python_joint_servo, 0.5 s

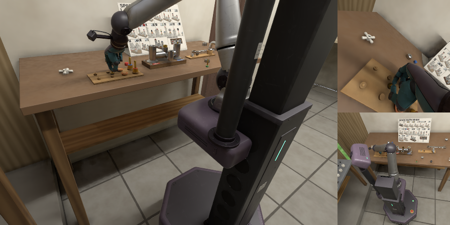R joints -4 24 45 105 -64 46 84, 481 275 857, 0 0 -100, 100 0 0, 0, tips 18 36 106, 19 52 107, 6 43 69, -10 40 61, -21 40 55. Torso joints 511. Base. Camera -298 524 1151, 69 -50 -53, -56 -83 5
arm.servo_j([-0.063, 0.412, 0.784, 1.837, -1.111, 0.795, 1.470])
arm.gripper.move(0.000)
arm.move_thumb(0.018, 0.036, 0.106)
arm.move_index(0.019, 0.052, 0.107)
arm.move_middle(0.006, 0.043, 0.069)
arm.move_ring(-0.010, 0.040, 0.061)
arm.move_little(-0.021, 0.040, 0.055)
torso.move(0.511)
base.move(0.000, 0.000, 0.000)

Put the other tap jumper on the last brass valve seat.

arm.servo_j([0.000, 0.350, 0.825, 1.810, -1.003, 0.816, 1.348])
arm.move_thumb(0.018, 0.040, 0.104)
arm.move_index(0.019, 0.048, 0.106)
arm.move_middle(0.006, 0.044, 0.065)
arm.move_ring(-0.010, 0.041, 0.058)
arm.move_little(-0.021, 0.042, 0.052)
